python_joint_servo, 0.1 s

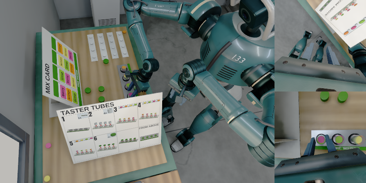R joints 88 46 -115 125 -133 71 97, 421 -173 67, 41 -4 -91, -10 -100 0, 33. L joints 110 22 -96 119 -73 83 112, 324 30 244, 0 0 -100, 31 -95 0, 42. Torso joints 429. Base. Camera 721 231 945, -32 -39 -86, -85 52 9
right.servo_j([1.531, 0.800, -2.001, 2.174, -2.319, 1.230, 1.691])
right.gripper.move(0.033)
left.servo_j([1.927, 0.390, -1.680, 2.072, -1.270, 1.443, 1.962])
left.gripper.move(0.042)
torso.move(0.429)
base.move(0.000, 0.000, 0.000)

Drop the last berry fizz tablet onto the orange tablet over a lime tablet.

right.servo_j([1.545, 0.808, -1.996, 2.168, -2.291, 1.221, 1.660])
right.gripper.move(0.051)
